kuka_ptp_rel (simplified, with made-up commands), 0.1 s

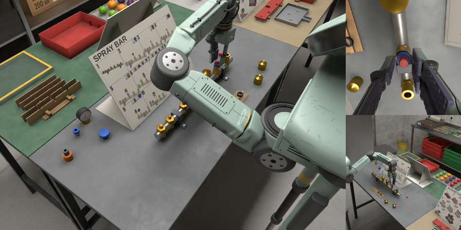R joints -13 111 79 101 -112 -96 5, 580 -319 118, 0 0 -100, 99 -12 0, 28. Torso joints 621. Base. Camera 191 548 830, 38 -55 -75, -82 -58 0

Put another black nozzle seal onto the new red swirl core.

PTP_REL {A1 0.04, A2 0.30, A3 -0.43, A4 -0.38, A5 -0.34, A6 -0.45, A7 0.09}
GRIP(41.6)
